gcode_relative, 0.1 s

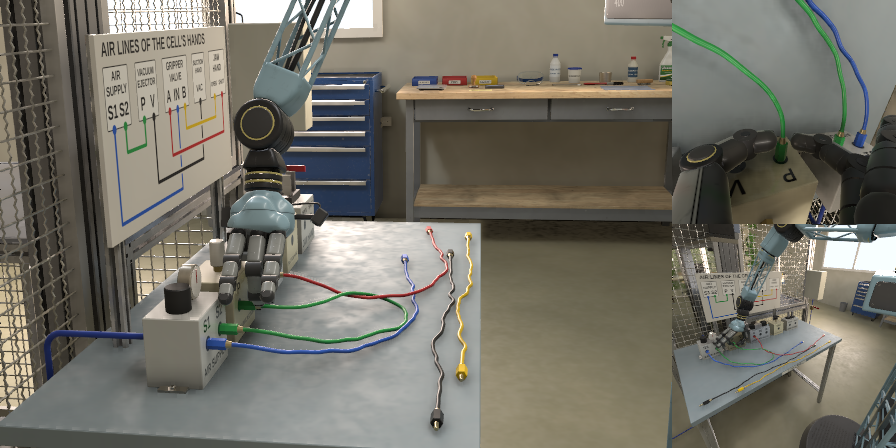R 824 130 57, 8 35 -93, 21 91 36, 16, tips 0 -21 159, 30 123 159, 0 18 159, -30 119 162. Base. Camera 874 1393 493, -13 -96 -24, -99 14 -2

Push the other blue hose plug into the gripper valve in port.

G91 G1 X-5.4 Y-2.5 Z8.0 A0.0 B0.0 C-0.3 S18.9
